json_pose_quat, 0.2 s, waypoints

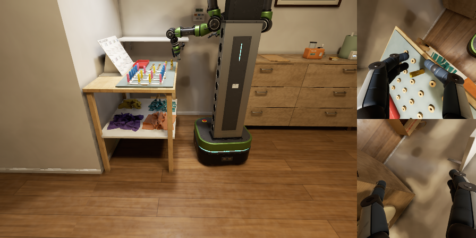R 391 36 969, 61 32 -73, 44 63 64, 126, tips 0 -75 146, 12 74 147, -12 74 147. L 263 406 858, 67 -7 -74, -69 -42 -59, 32, tips 0 25 146, 12 -24 147, -12 -24 147. Base. Camera -1490 520 1188, 88 -7 -48, -7 -100 0
{"right": {"position": [0.391, 0.036, 0.969], "rotation": [0.245, 0.333, 0.868, 0.276], "gripper": 0.126, "thumb": [0.000, -0.075, 0.146], "index": [0.012, 0.074, 0.147], "middle": [-0.012, 0.074, 0.147]}, "left": {"position": [0.263, 0.406, 0.858], "rotation": [0.165, -0.780, 0.511, -0.320], "gripper": 0.032, "thumb": [0.000, 0.025, 0.146], "index": [0.012, -0.024, 0.147], "middle": [-0.012, -0.024, 0.147]}, "base": [0.000, 0.000, 0.000]}

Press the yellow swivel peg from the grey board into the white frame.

{"left": {"position": [0.256, 0.415, 0.857], "rotation": [0.135, -0.753, 0.589, -0.259]}}
